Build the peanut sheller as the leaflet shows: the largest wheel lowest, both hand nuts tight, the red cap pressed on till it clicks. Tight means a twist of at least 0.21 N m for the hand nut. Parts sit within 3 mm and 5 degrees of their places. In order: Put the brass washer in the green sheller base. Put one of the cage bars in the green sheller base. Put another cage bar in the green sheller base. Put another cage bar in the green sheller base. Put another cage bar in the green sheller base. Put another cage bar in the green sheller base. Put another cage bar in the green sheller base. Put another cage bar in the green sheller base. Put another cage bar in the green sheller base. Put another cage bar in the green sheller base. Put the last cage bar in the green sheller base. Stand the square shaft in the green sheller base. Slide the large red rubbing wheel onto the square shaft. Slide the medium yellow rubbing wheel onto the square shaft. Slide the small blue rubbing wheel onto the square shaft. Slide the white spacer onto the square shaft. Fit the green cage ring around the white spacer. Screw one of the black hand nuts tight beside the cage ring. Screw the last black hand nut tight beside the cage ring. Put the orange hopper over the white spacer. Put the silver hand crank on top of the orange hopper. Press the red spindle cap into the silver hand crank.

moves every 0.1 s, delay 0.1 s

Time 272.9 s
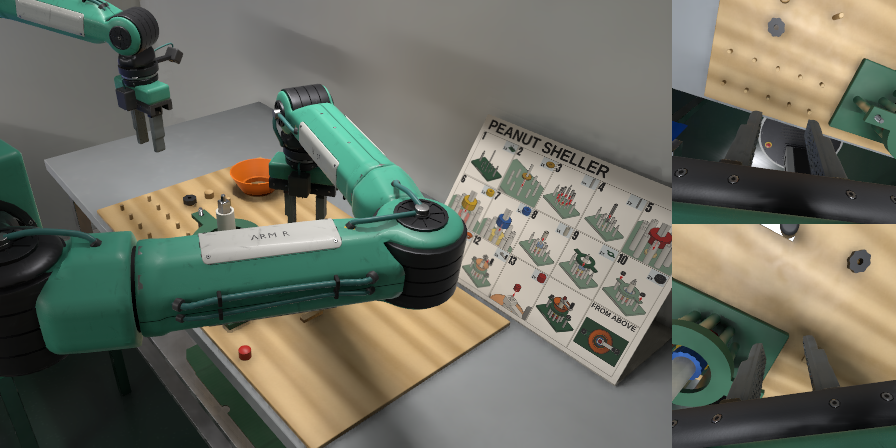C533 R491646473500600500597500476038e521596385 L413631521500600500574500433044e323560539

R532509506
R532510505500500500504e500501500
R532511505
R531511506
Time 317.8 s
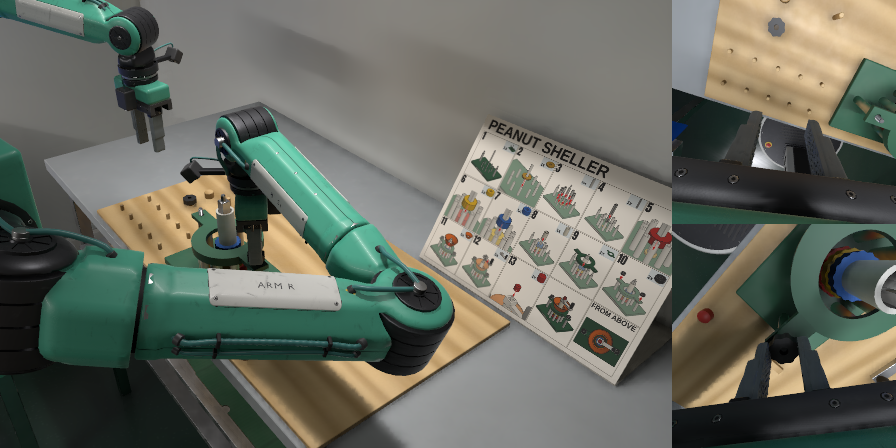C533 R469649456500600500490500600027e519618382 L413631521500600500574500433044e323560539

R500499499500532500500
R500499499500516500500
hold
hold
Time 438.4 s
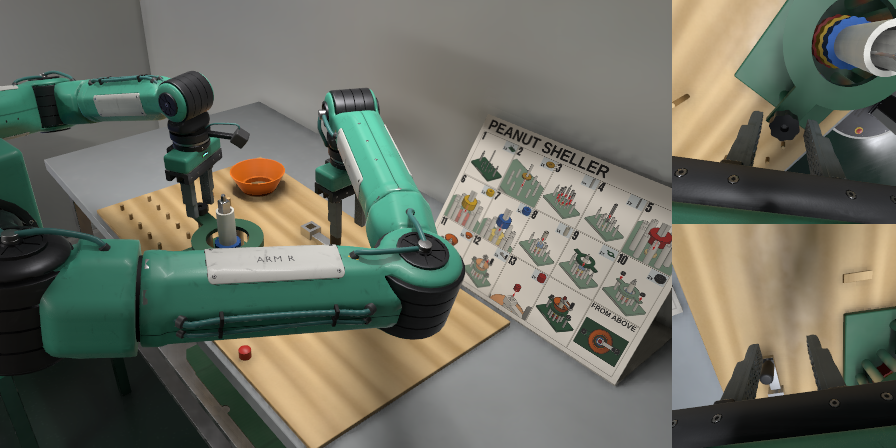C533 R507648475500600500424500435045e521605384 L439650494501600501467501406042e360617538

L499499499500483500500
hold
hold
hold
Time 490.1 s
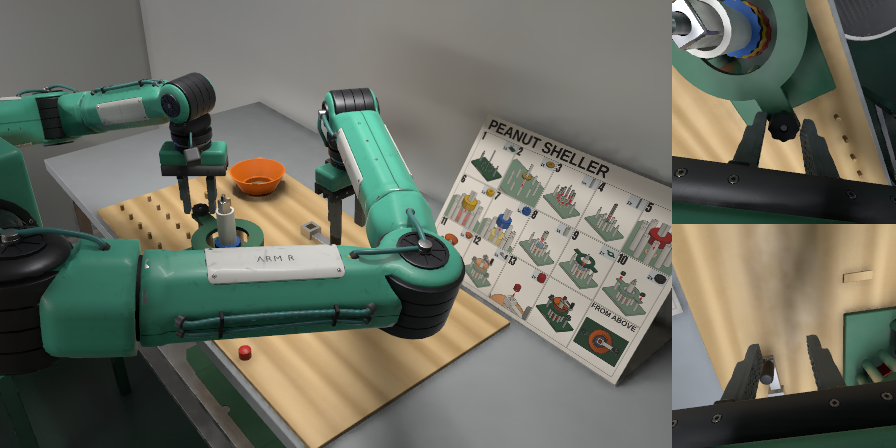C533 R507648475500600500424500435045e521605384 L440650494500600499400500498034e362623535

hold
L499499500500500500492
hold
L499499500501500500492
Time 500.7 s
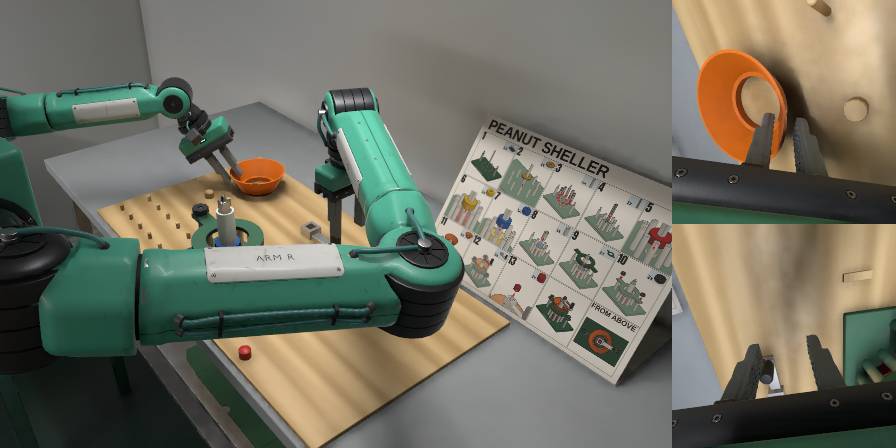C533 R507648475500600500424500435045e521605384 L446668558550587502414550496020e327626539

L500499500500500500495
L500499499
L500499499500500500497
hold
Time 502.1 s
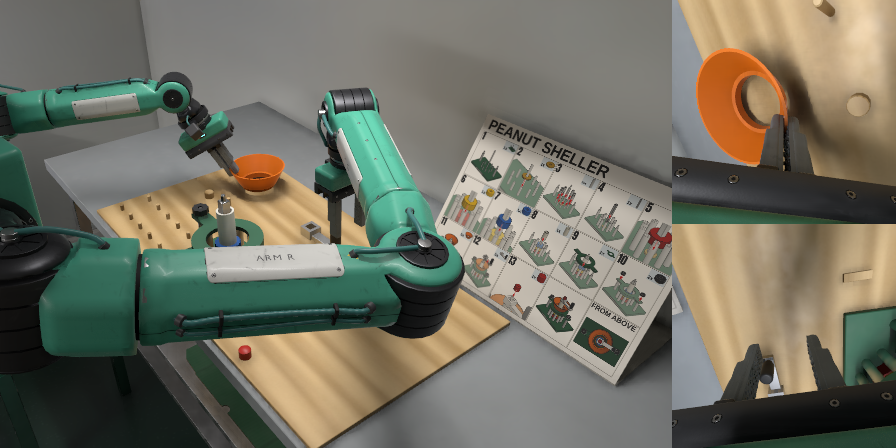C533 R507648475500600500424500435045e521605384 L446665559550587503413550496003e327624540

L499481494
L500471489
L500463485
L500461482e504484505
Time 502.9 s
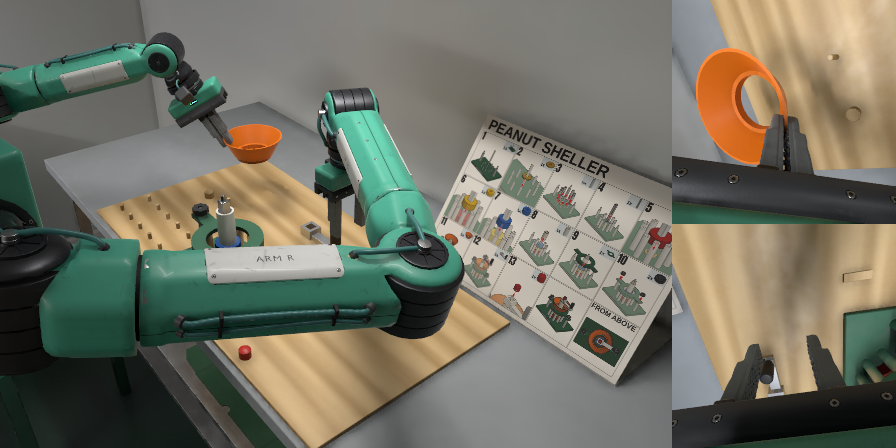C533 R507648475500600500424500435045e521605384 L446642548550587503413550496003e328616542

L497476466
L496476467
L497476468
L497475467
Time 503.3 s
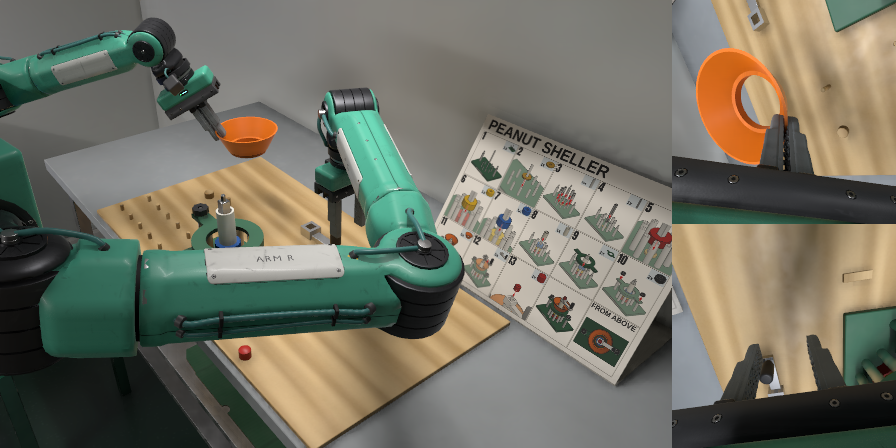C533 R507648475500600500424500435045e521605384 L445630532550587503413550496003e330612543

L496475466
L496476467
L497478467
L497485463
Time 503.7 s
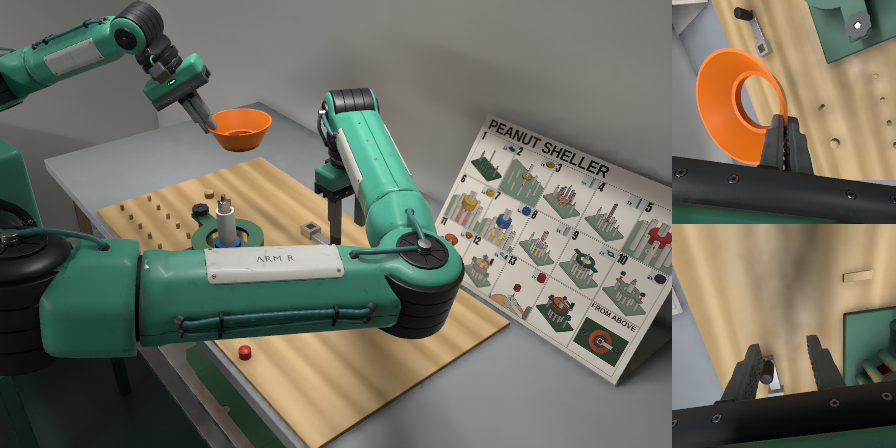C533 R507648475500600500424500435045e521605384 L443620519550587503413550496003e334608544

L496493459
L496497458e516495499
L497498459
L498497458
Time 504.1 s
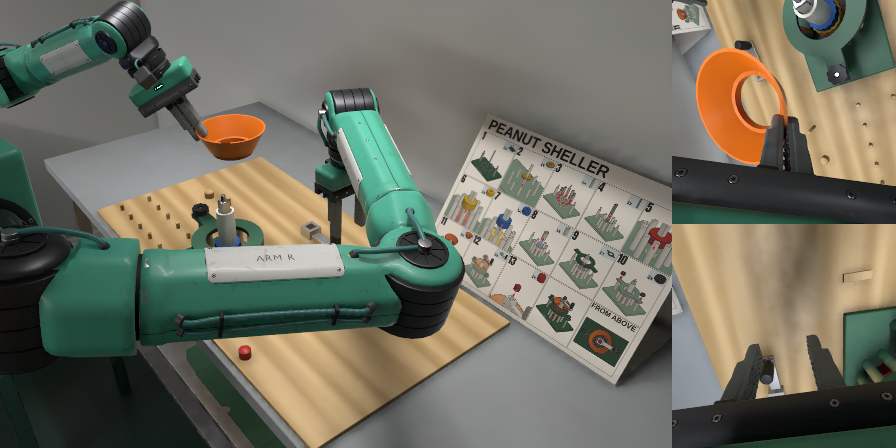C533 R507648475500600500424500435045e521605384 L442617502550587503413550496003e340605544

L498496457
L498496458
L497498459
L497505465
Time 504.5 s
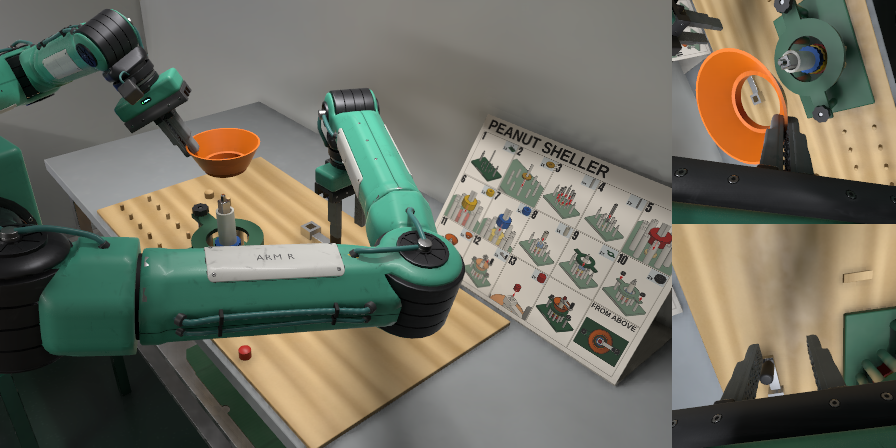C533 R507648475500600500424500435045e521605384 L441616484550587503413550496003e351603542

L497513474
L499525486
L500533495
L499531498
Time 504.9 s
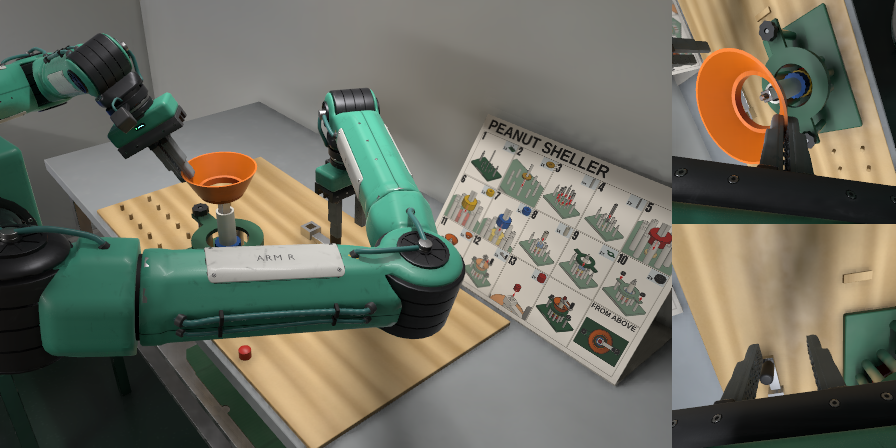C533 R507648475500600500424500435045e521605384 L441624475550587503413550496003e358606540

L498524499
L499518499
L500514498
L500513498
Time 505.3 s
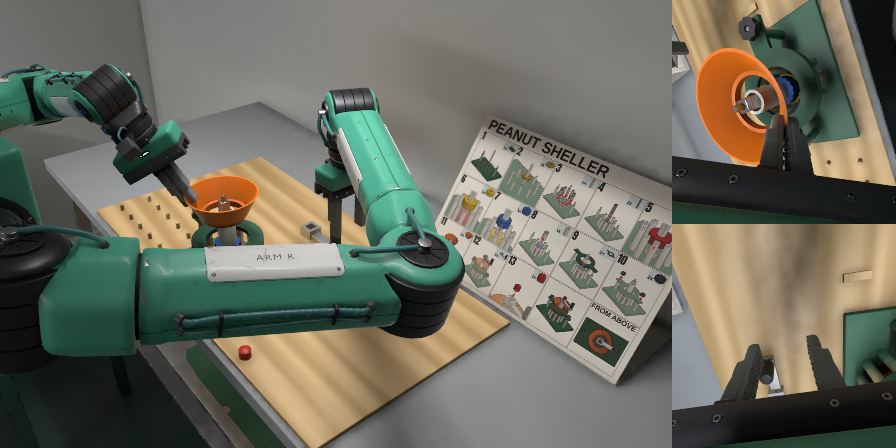C533 R507648475500600500424500435045e521605384 L441635474550587502413550496003e356613540

L500512499
L499510500
L499507499
L499504499
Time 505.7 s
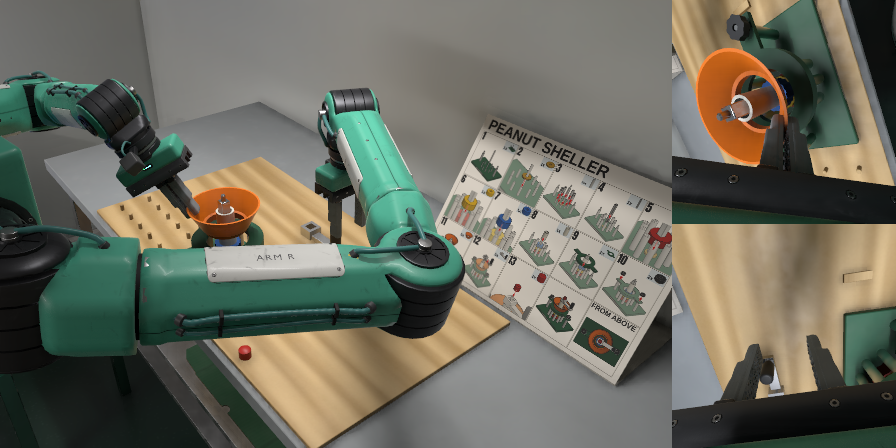C533 R507648475500600500424500435045e521605384 L441640474550587503413550496003e355617539

L499504499
L499505499
L499505499
hold
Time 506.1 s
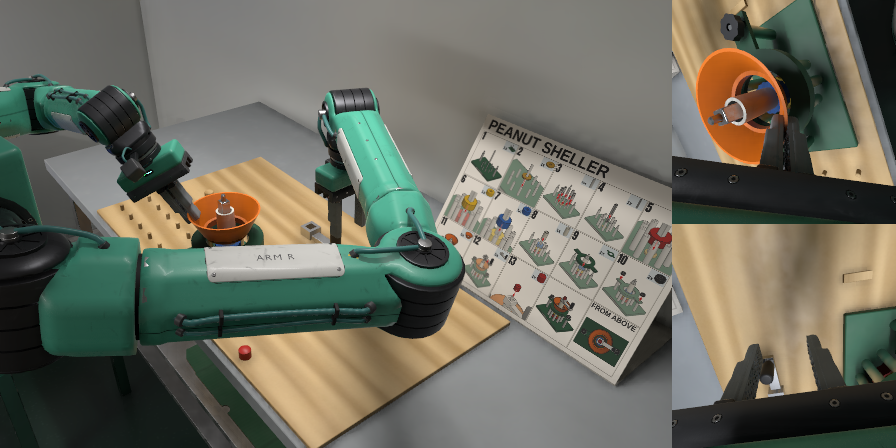C533 R507648475500600500424500435045e521605384 L441642474550587503413550496003e354618539

hold
hold
L500500500
hold
L500500500
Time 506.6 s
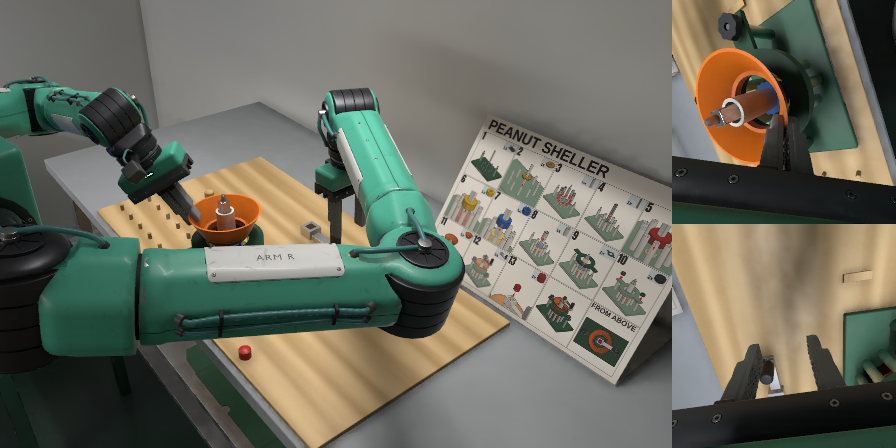C533 R507648475500600500424500435045e521605384 L442643474550587503413550496003e354619539

L499500500
hold
L499500499
L499501499
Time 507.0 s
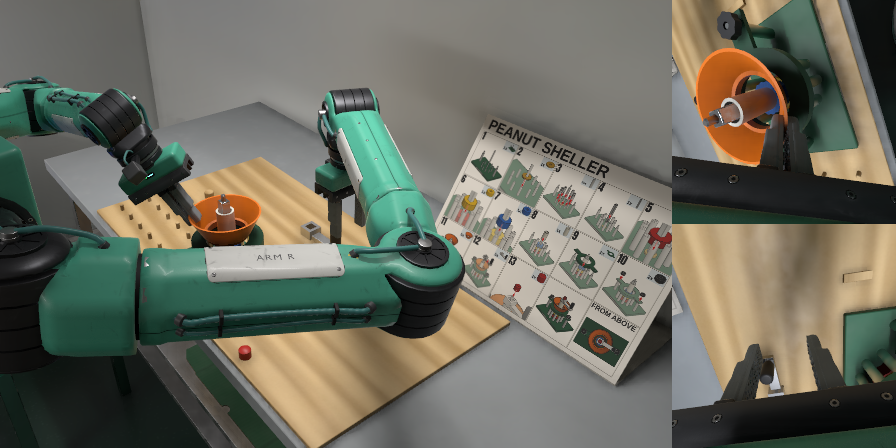C533 R507648475500600500424500435045e521605384 L442643474550587503413550496003e354619539

hold
L499500500
L499500500
L499501499
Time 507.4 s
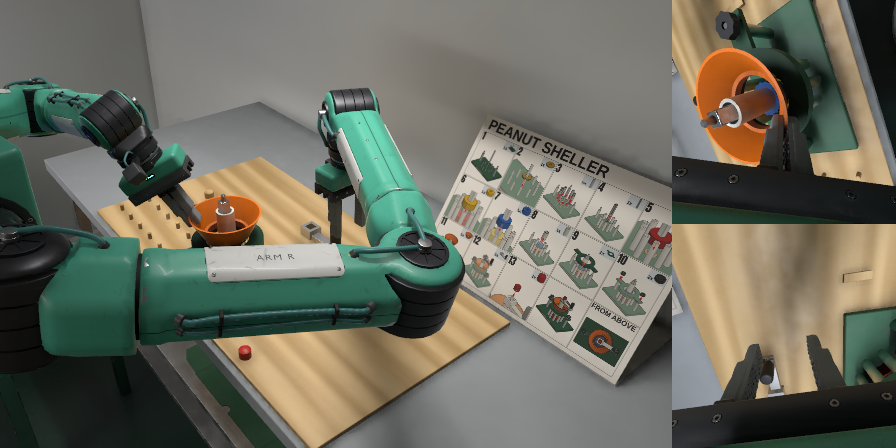C533 R507648475500600500424500435045e521605384 L442644474550587503413550496003e354619539

L499501499
L499501499
hold
L500500499
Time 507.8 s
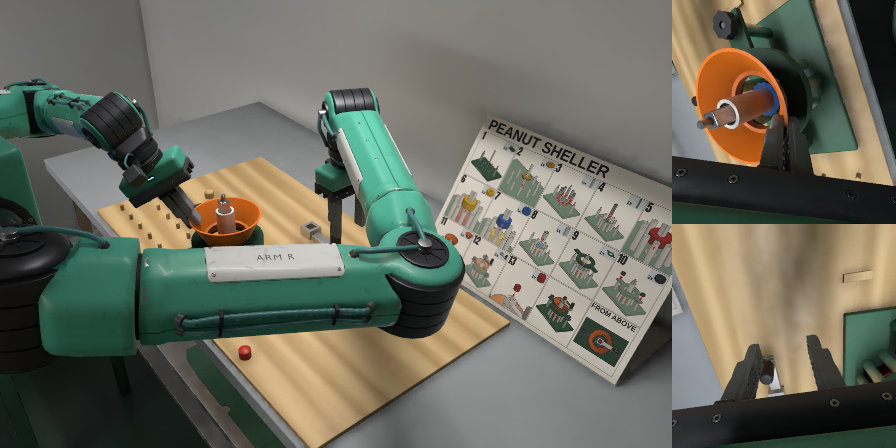C533 R507648475500600500424500435045e521605384 L442645474550587503413550496003e353620539

L500500499
L500501499
hold
hold
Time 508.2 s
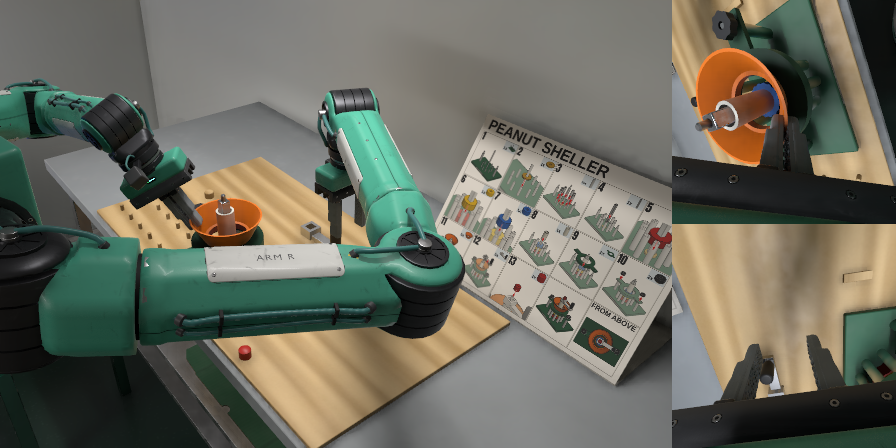C533 R507648475500600500424500435045e521605384 L442645474550587503413550496003e354620538

L499500500
L499501500
hold
L499500499
L499500498
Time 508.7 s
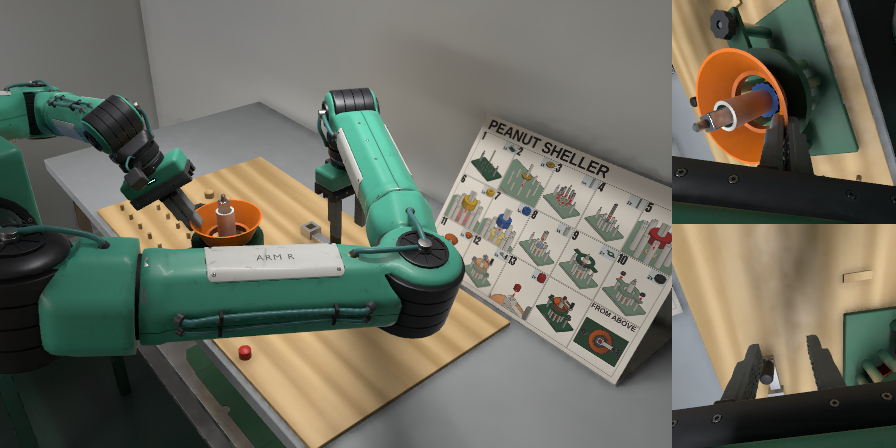C533 R507648475500600500424500435045e521605384 L442646474550587502413550496003e353620538

L499501499
L499501500
L499501500
L499501499
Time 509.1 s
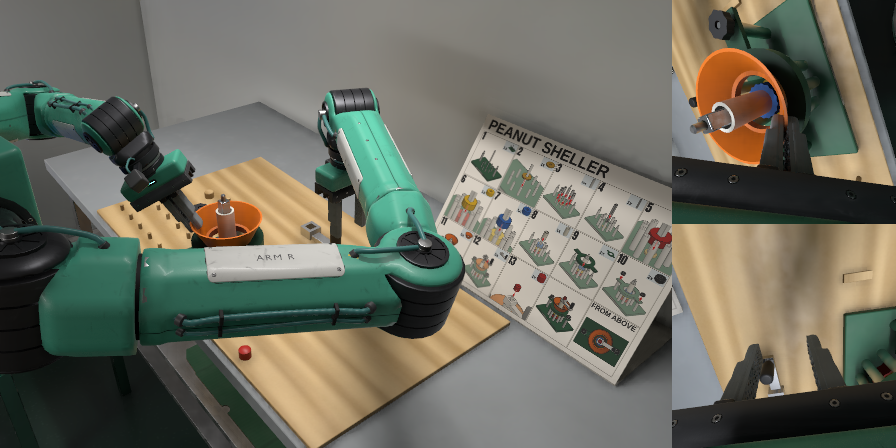C533 R507648475500600500424500435045e521605384 L442646474550587503413550496003e353621538

hold
L499499500500500500500
hold
hold
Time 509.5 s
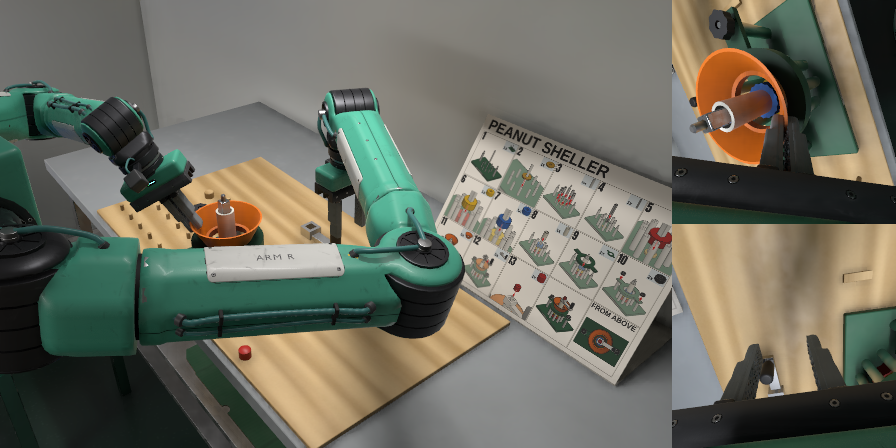C533 R507648475500600500424500435045e521605384 L442646474550587503414550496003e353621538

hold
hold
hold
L499499499500500500515
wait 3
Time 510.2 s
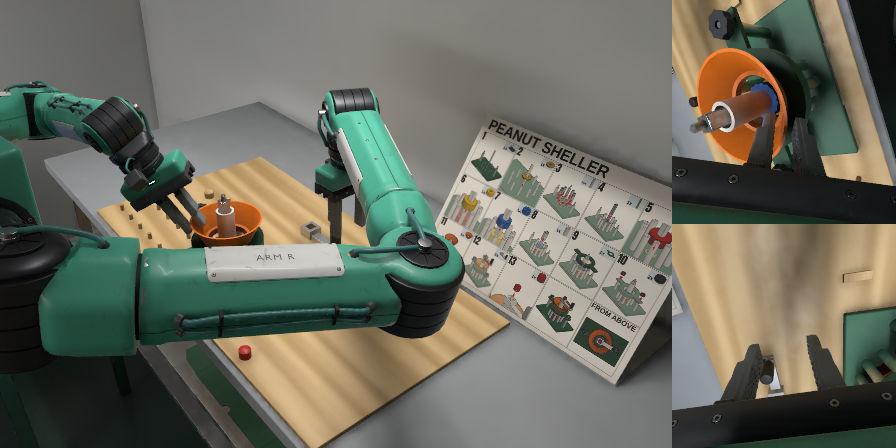C533 R507648475500600500424500435045e521605384 L442646474550587503413550496018e353621538

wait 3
L497496499
L493491499
L489484499
L486479499500500500505
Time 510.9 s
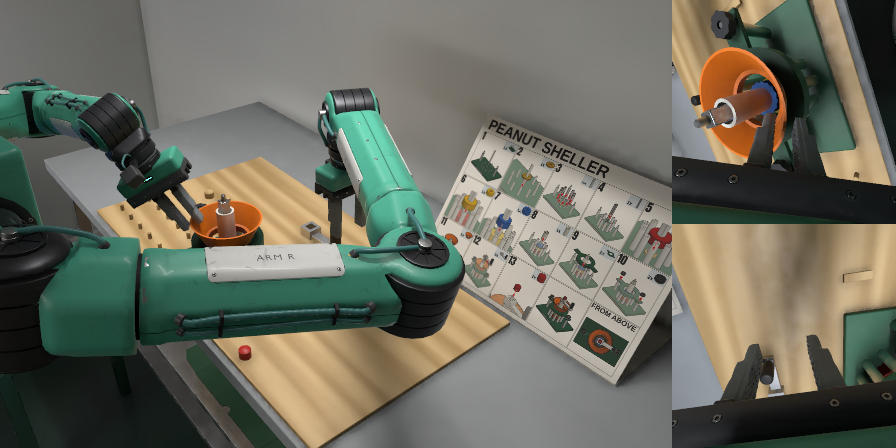C533 R507648475500600500424500435045e521605384 L441645474550587503414550496018e353620539

L483482502498501500500
L480488506496502500500
L478493510495503500500
L477495512494504499503
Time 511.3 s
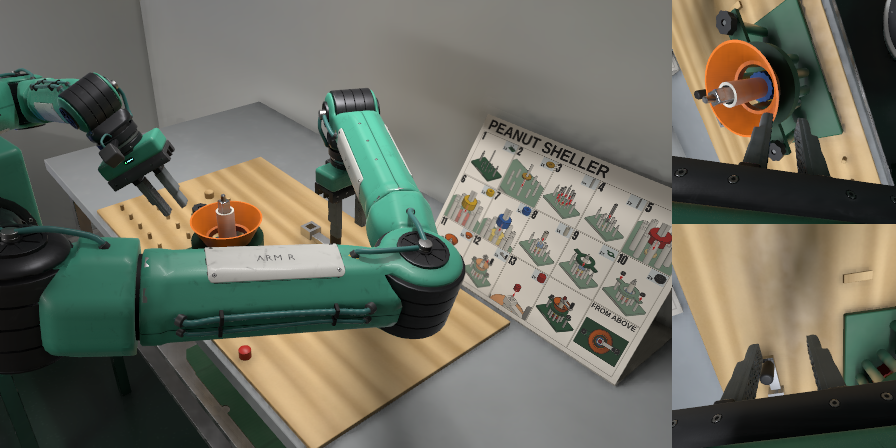C533 R507648475500600500424500435045e521605384 L433637476550587498413550495023e346616541

L477496511493504499500
L476497510492504500503
L476498510492504500500
L476498511493504499500
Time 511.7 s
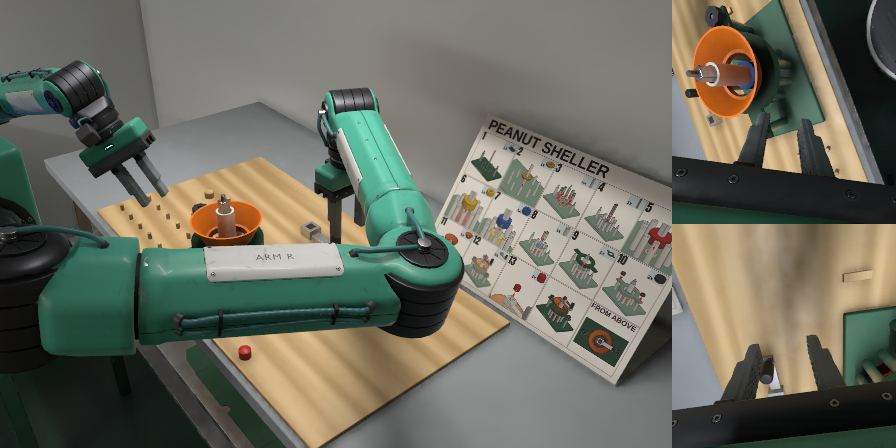C533 R507648475500600500424500435045e521605384 L423636481550585486414550495029e327616542

L480498509494504499500
L486498507496503500500
L493499504498501500500
L498499501499500500504
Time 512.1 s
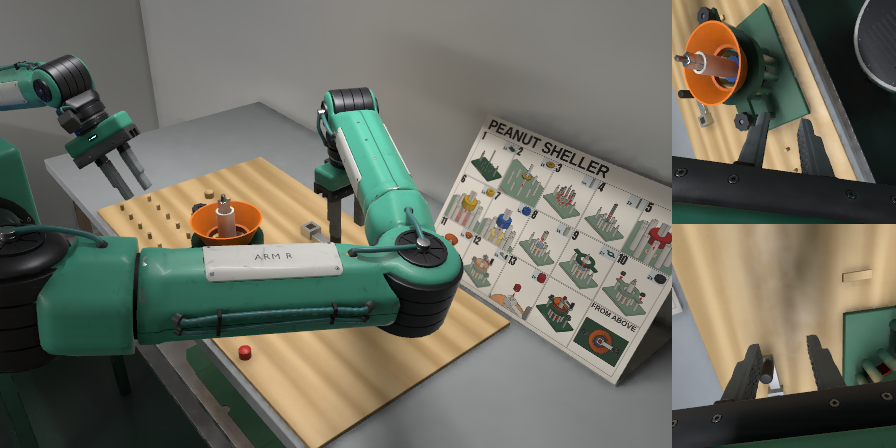C533 R507648475500600500424500435045e521605384 L416636485550584477414550496029e311615540

L499499499
L499499499500500500497
hold
hold
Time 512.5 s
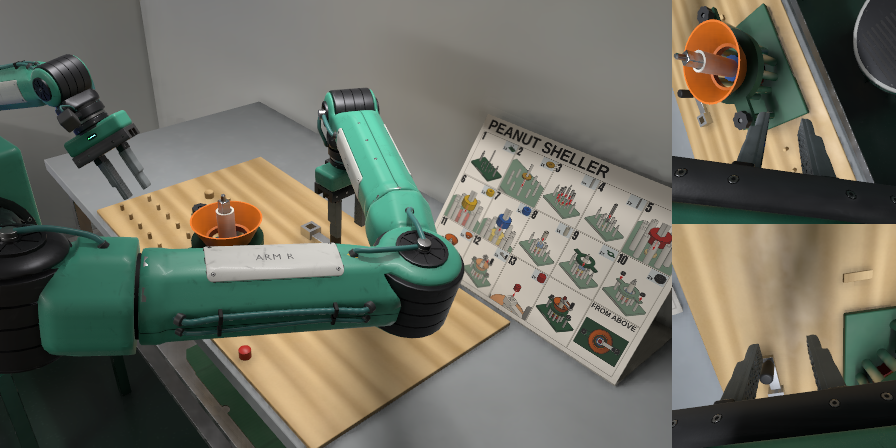C533 R507648475500600500424500435045e521605384 L415636485550583477414550495030e309614540

hold
hold
L500500499
hold
L500500499
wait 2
R496500506
R493500513
R489501521
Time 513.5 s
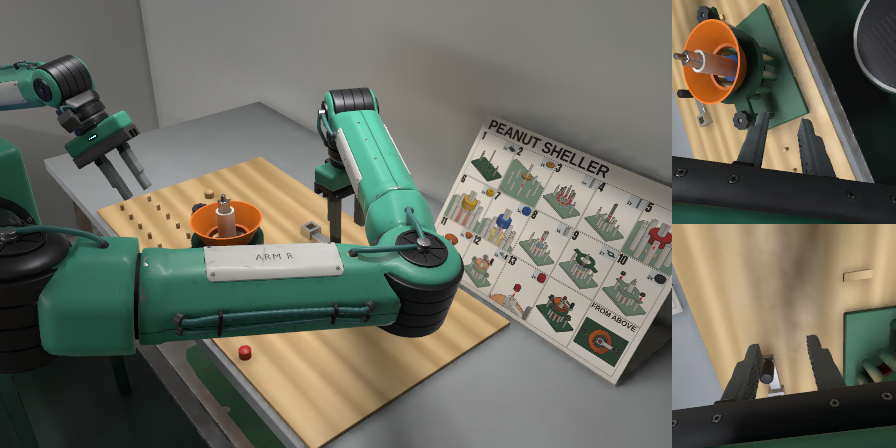C533 R507648476500600500424500435045e521605385 L415636485550583477414550495030e309615540

R486503526
R485504529
R485503530
R485503530
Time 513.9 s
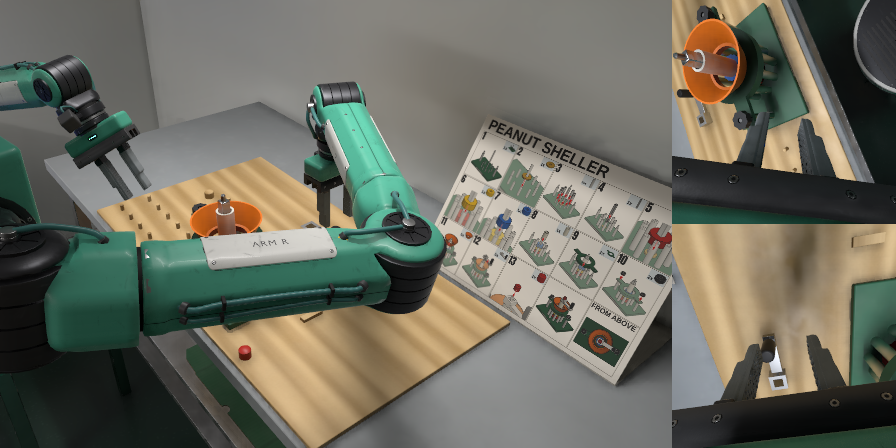C533 R502650487500600500424500435045e517606396 L415636485550583477414550495030e309615540

R486503529
R486502528
R486502528501499500500
R488506526
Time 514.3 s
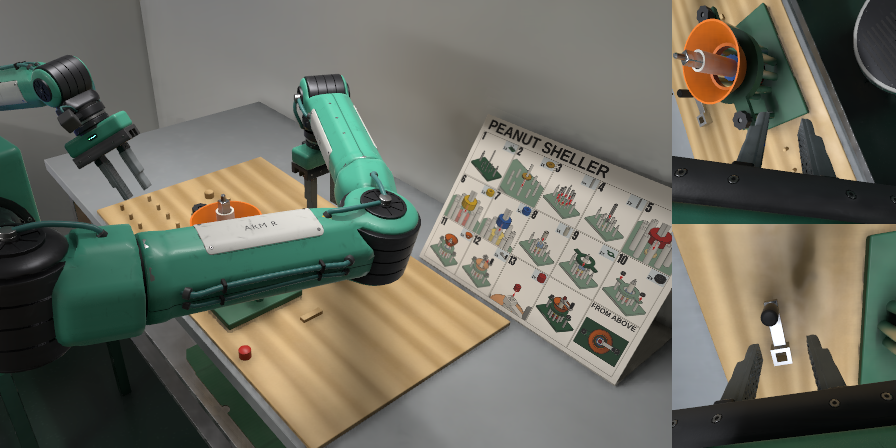C533 R496651500500600500424500435045e511606409 L415636485550583477414550495030e309615540

R490512522
R492520516
R494525510
R497522506
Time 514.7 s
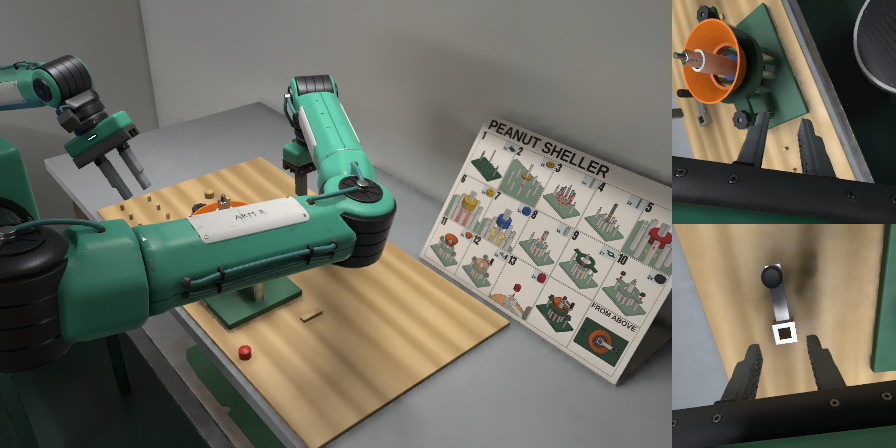C533 R492655510500600500424500435045e505607418 L415636485550583477414550495030e309615540

R498516503
R498510500 L500499498
R499505499
R501502498
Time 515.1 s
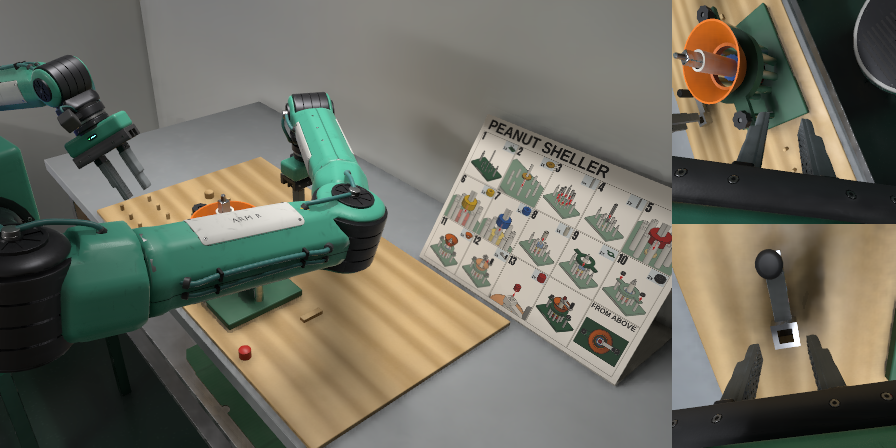C533 R490665513500600500424500435045e503611420 L415636485550583477414550495030e309615540

R501503498
R500503498
R500504498
R500504498
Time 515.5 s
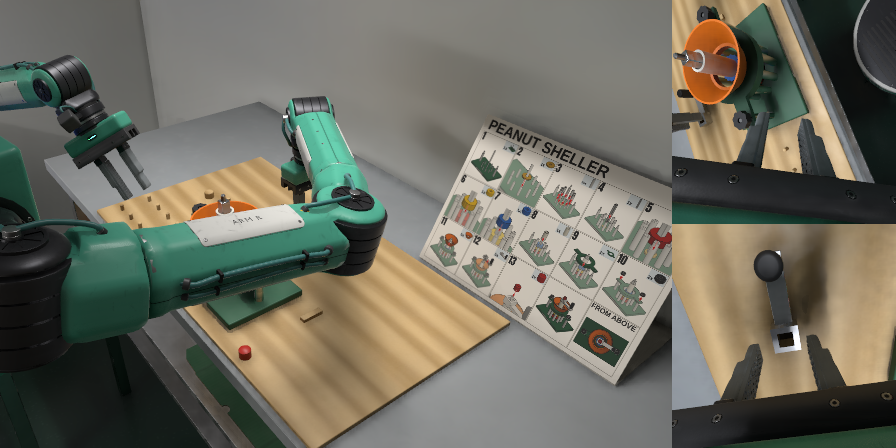C533 R490666512500600500424500435045e503612420 L415636485550583477414550495030e309615540

R500504499
hold
hold
R500499498
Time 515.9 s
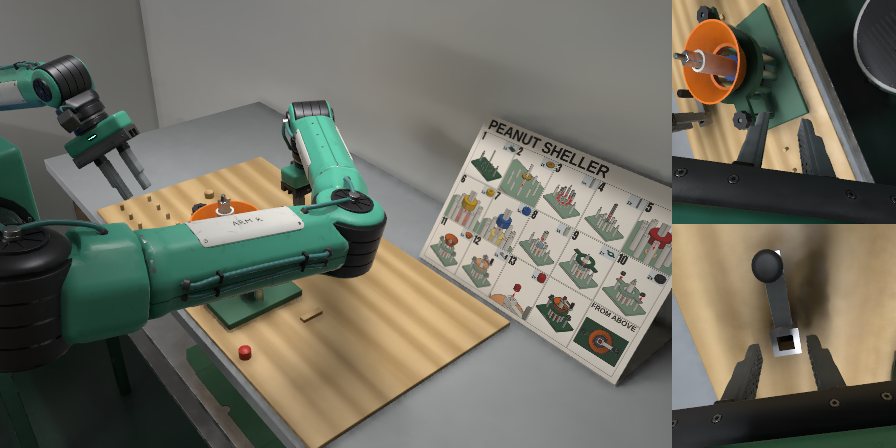C533 R490668512500600500424500435045e503613420 L415636485550583477414550495030e309615540

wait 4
R500499498
hold
hold
hold
R500501499500500500497
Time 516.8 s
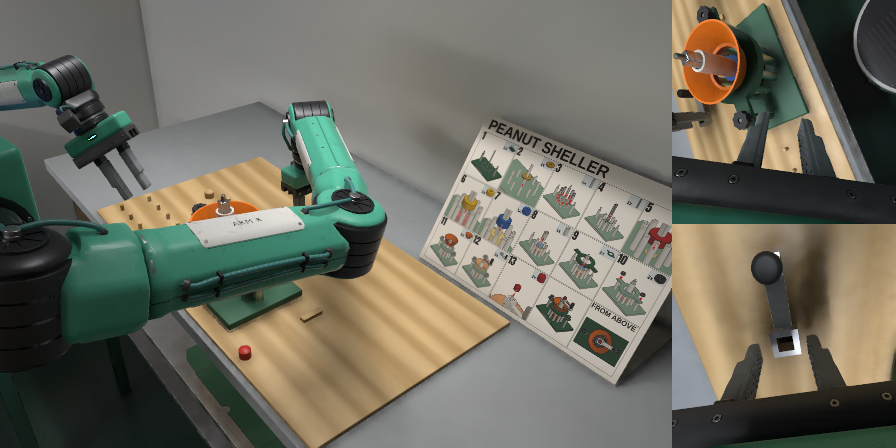C533 R490668512500600500424500435045e503613419 L415636485550583477414550495030e309615540

R499503499500500500507
R499504499
R500504498
R500503498
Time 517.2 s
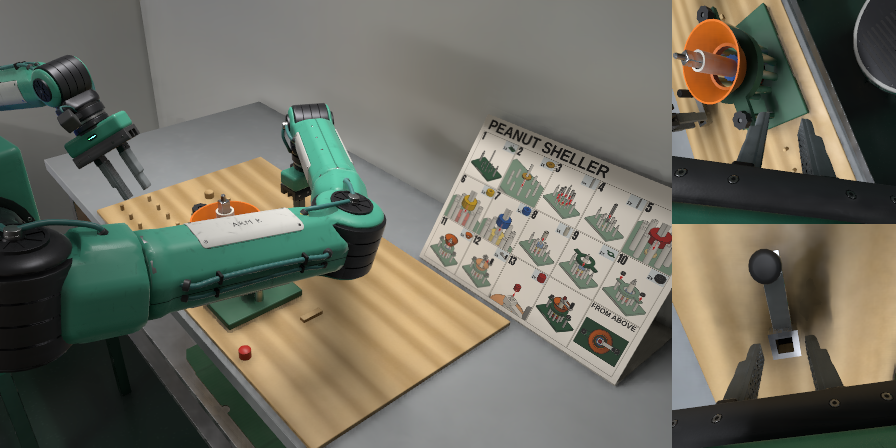C533 R490670512500600500424500435042e503613419 L415636485550583477414550495030e309615540

R500503498
R500503499
R500503499
R500504499
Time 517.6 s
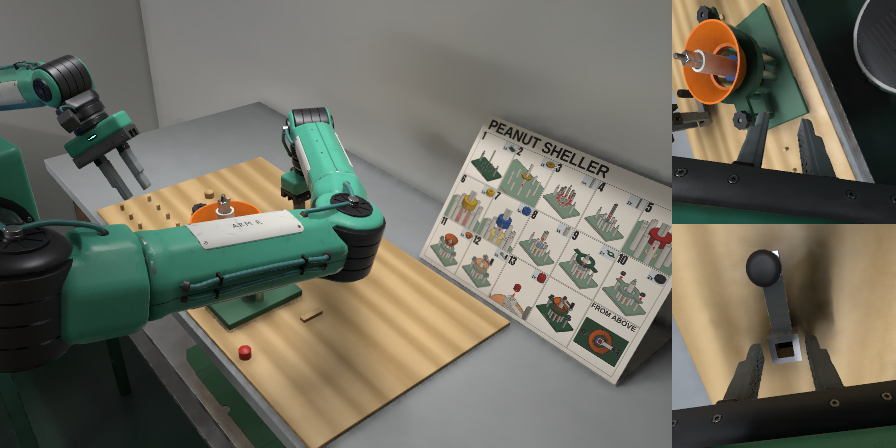C533 R490672512500600500424500435042e503614419 L415636485550583477414550495030e309615540

R499504499
R499504500
R500504500
hold
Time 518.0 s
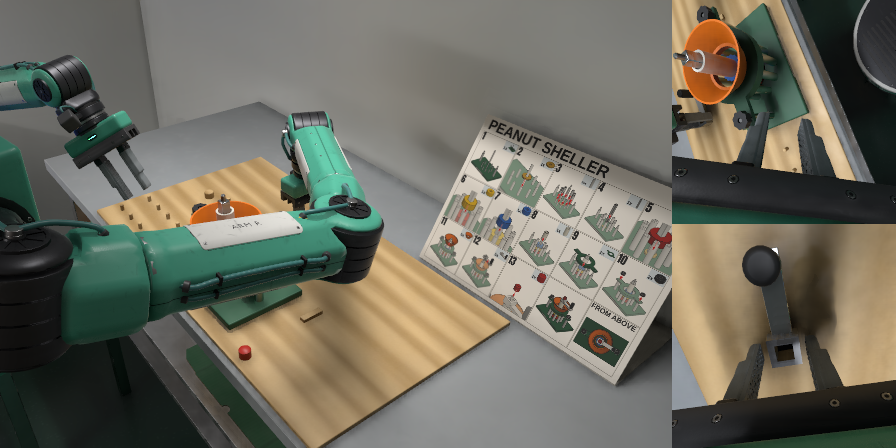C533 R490674513500600500424500435042e502615420 L415636485550583477414550495030e309615540

hold
R500499498500500500460
R500499498500500500460
R500499499500500500461
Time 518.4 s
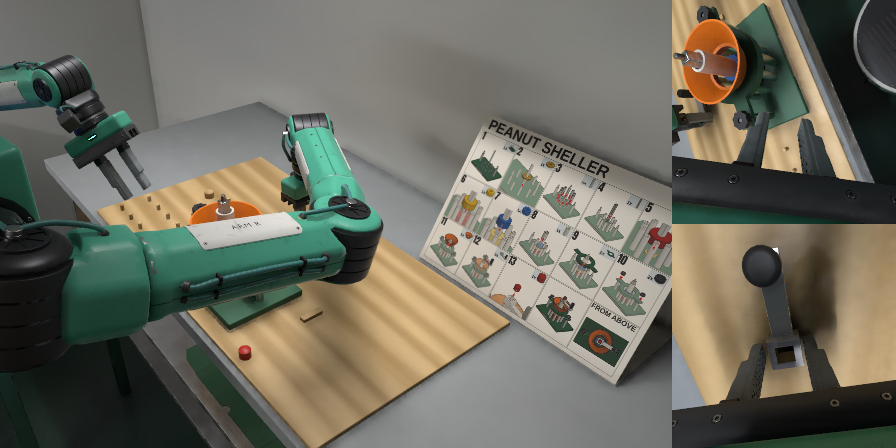C533 R490674513500600500424500435030e502616420 L415636485550583477414550495030e309615540

hold
hold
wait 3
R500496499
R500492499
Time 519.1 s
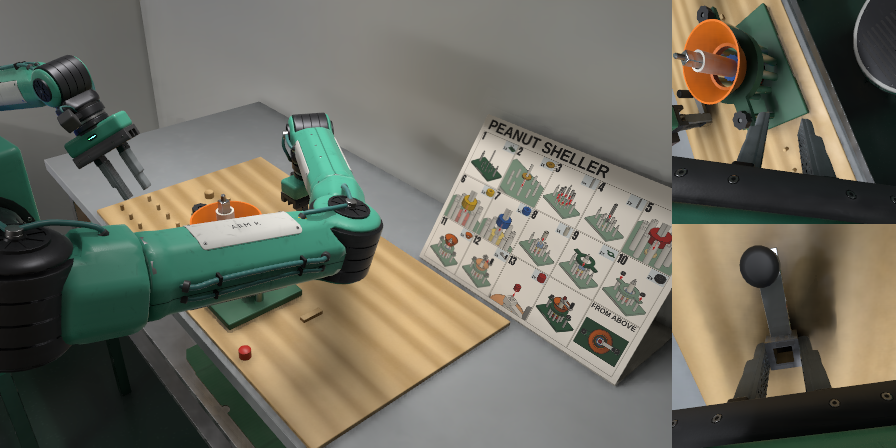C533 R490674513500600500424500435029e502616420 L415636485550583477414550495030e309615540

R501490499
R501489498
R500485498
R498481497
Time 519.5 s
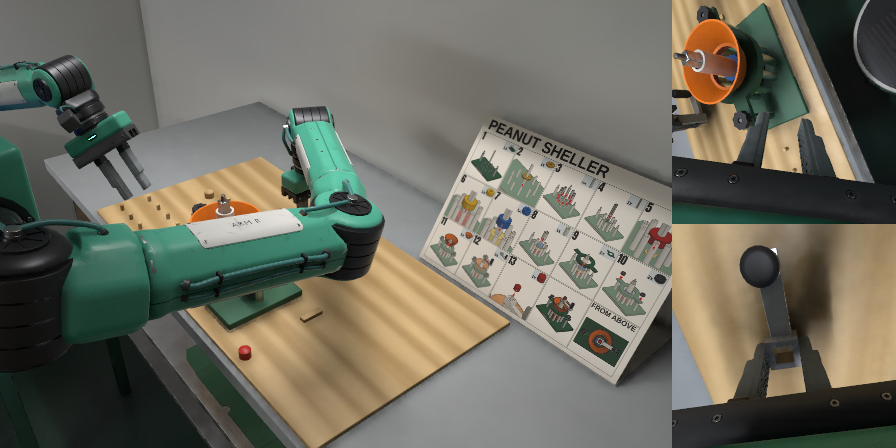C533 R490671513500600500424500435029e502614420 L415636485550583477414550495030e309615540

R497476495
R497471494
R496466494
R493465493500501500500
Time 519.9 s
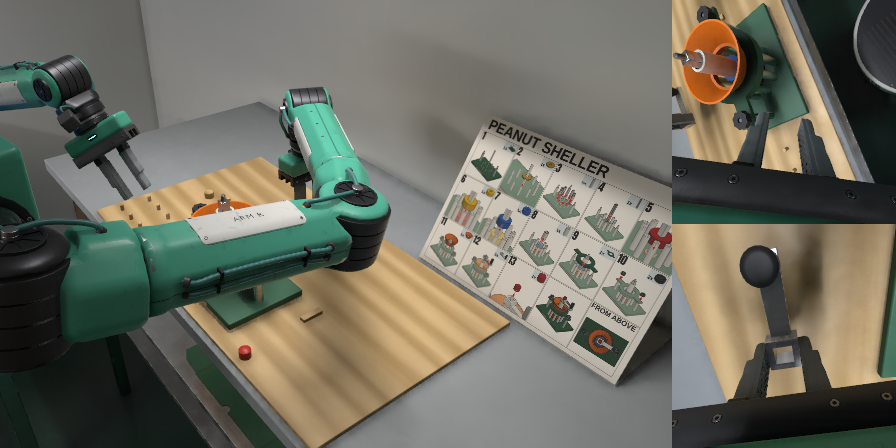C533 R489660511500600500424500435029e504610419 L415636485550583477414550495030e309615540

R491466489
R488469486
R486471484
R484473482
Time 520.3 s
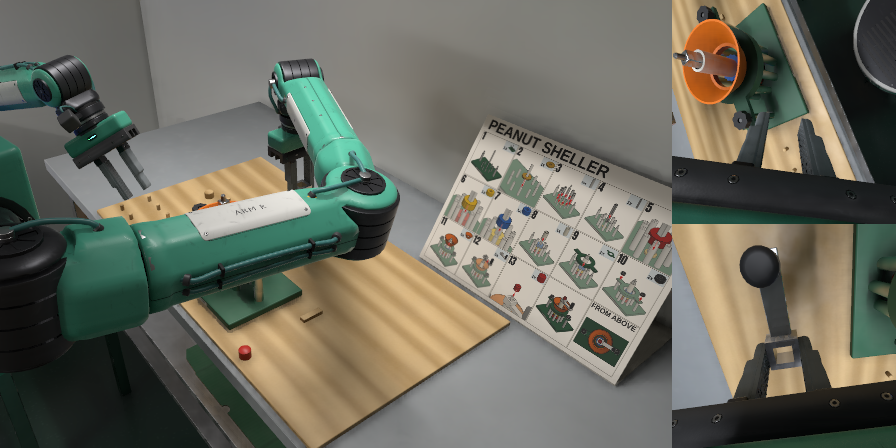C533 R485648508500600501424501436029e506603417 L415636485550583477414550495030e309615540

R483474481
R483474481e505486494
R483474481e505480494
R484474480e505473492 Le500499500
